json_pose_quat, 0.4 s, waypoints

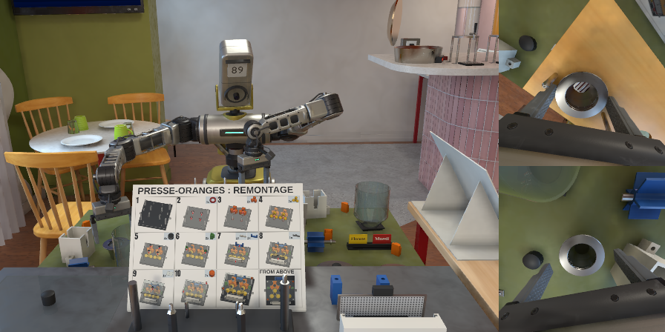R 566 -373 81, 0 0 -100, 50 -87 0, 106. L 362 83 172, 0 0 -100, 50 -87 0, 85. Base. Camera 1909 116 762, -95 -3 -31, -3 100 -2
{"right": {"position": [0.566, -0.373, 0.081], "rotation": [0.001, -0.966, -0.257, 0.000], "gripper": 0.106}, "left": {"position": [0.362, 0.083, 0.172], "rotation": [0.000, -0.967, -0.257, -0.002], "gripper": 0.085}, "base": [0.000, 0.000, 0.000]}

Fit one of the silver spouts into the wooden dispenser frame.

{"right": {"position": [0.567, -0.374, 0.078]}, "left": {"position": [0.363, 0.083, 0.174], "rotation": [0.003, -0.967, -0.257, -0.005], "gripper": 0.096}}
